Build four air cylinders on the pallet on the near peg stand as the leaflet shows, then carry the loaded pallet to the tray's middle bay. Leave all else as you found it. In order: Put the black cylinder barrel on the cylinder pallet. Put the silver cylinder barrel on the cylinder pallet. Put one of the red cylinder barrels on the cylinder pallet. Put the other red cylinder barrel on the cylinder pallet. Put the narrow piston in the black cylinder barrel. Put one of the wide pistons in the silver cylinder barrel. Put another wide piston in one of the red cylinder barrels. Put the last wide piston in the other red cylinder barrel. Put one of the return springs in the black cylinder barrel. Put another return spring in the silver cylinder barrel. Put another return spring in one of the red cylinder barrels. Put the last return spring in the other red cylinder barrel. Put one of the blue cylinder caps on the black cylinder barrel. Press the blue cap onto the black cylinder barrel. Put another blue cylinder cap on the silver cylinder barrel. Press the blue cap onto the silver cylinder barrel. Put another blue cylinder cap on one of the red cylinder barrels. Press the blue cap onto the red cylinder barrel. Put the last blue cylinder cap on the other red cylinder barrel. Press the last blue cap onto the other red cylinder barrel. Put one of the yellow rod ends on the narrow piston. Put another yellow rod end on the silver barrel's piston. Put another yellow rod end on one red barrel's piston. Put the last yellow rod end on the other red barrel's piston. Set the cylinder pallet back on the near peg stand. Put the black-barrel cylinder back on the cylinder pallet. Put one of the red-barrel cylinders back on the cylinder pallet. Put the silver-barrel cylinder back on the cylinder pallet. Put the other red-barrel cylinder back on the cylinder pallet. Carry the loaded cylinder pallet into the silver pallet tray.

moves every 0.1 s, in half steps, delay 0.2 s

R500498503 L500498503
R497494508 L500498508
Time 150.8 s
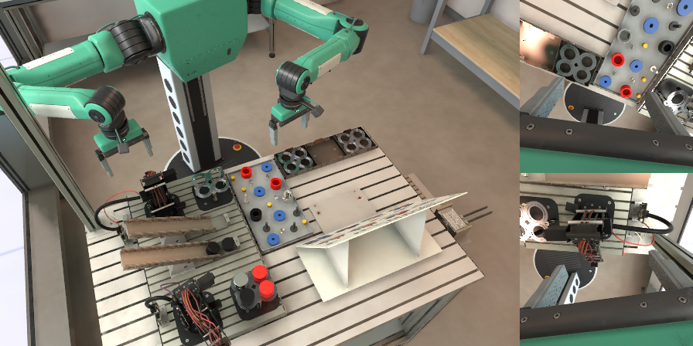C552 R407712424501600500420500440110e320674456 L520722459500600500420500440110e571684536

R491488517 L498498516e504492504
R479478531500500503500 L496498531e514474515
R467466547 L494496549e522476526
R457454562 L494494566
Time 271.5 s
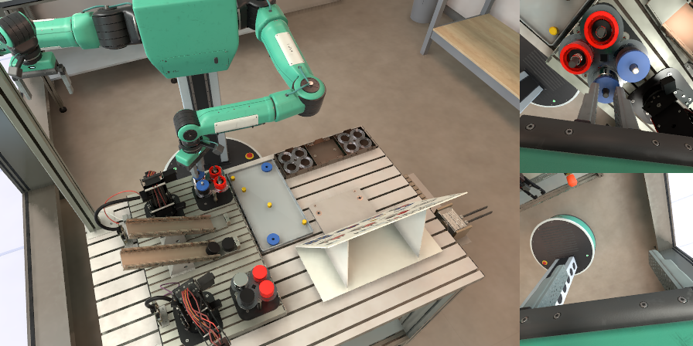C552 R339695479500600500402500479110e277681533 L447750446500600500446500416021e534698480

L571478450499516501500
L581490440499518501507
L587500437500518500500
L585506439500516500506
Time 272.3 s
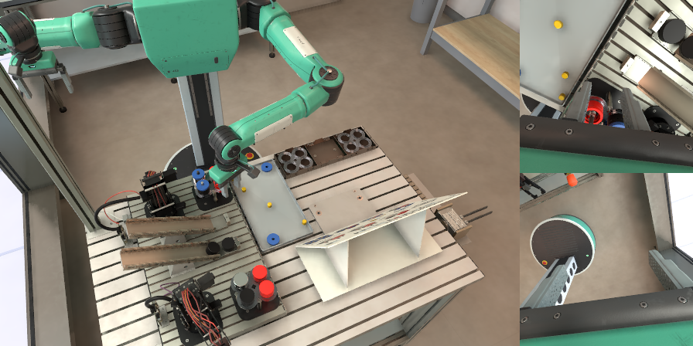C552 R339695479500600500402500479110e277681533 L479749422500600500427500431046e548693485

L579540444500516500500
L575548446497516500500
L569560451497514500500
L561570456500514500500
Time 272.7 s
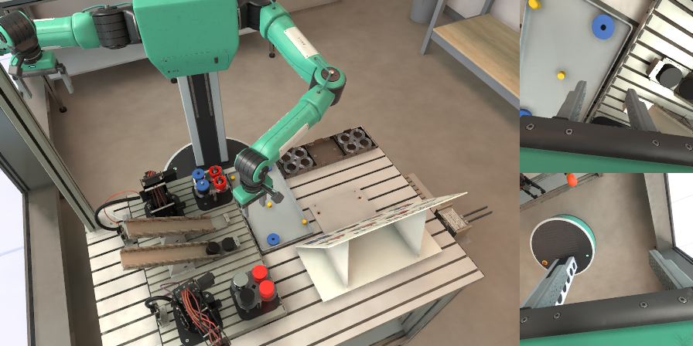C552 R339695479500600500402500479110e277681533 L496757409500600500419500441053e549696486

L545574469500512500500
L526570481497510500500
L514552492497506500500
L507532499
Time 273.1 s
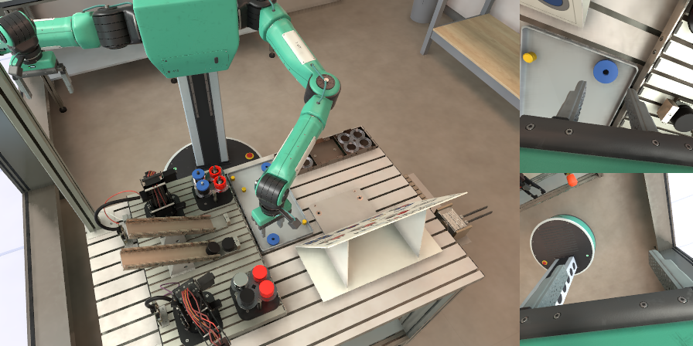C552 R339695479500600500402500479110e277681534 L506773402499600500414500448053e545702486

L501514501499502499500
hold
hold
hold
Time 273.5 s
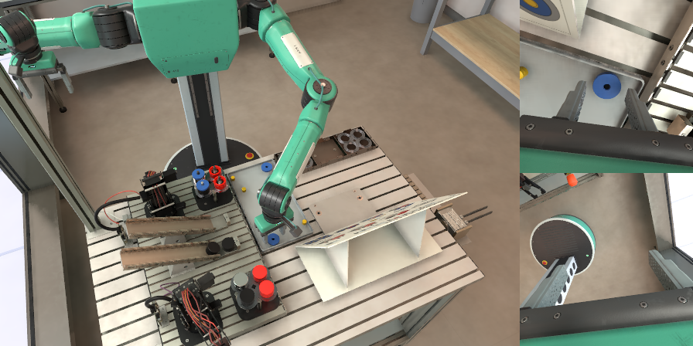C552 R339695479500600500402500479110e277681534 L506777401500600500414500450053e544704485

L500508503
L500518503
L501520504
L503516503
L503510503
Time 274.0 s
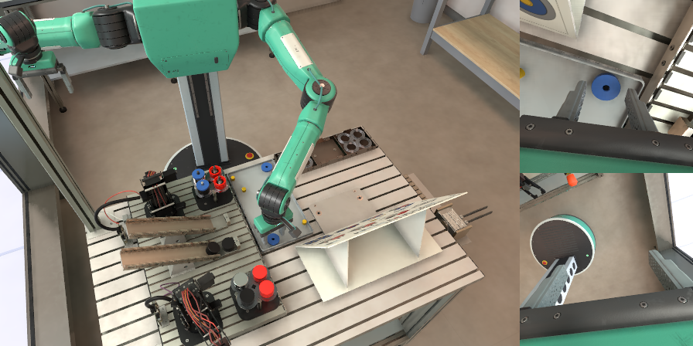C552 R339695479500600500402500479110e277681534 L506780401500600500414500450053e543706486

L501504501
hold
hold
L501498501500500500475
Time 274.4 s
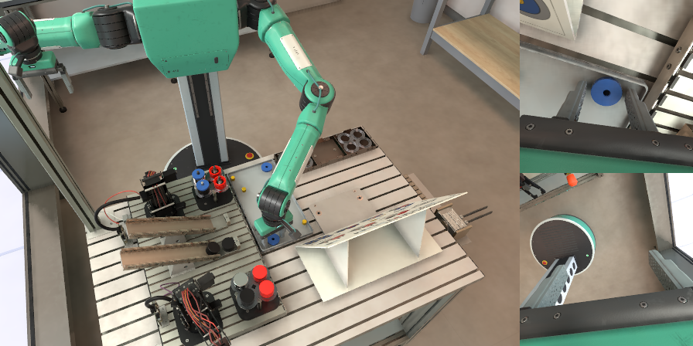C552 R339695479500600500402500479110e277681534 L506782401500600500414500450053e542707485

hold
hold
hold
hold
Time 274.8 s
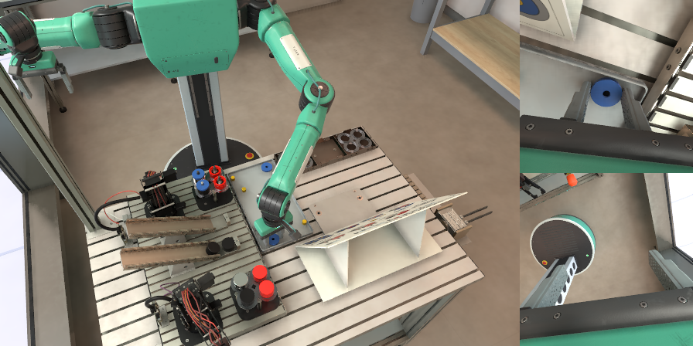C552 R339695479500600500402500479110e277681534 L506782401500600500414500450040e542707485

hold
L501488504499498501500
L500474506
L494452508500494500500
L485436517500490500500
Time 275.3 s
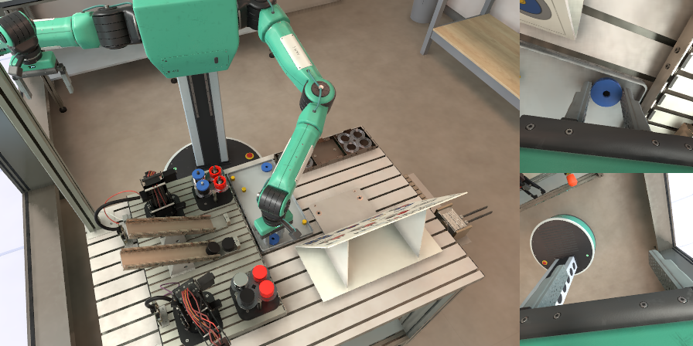C552 R339695479500600500402500479110e277681534 L506780401500600499414499449040e544705486

L474424528500488500500
L463420540501484501500
L450424549501482501500
L445432555501480499500
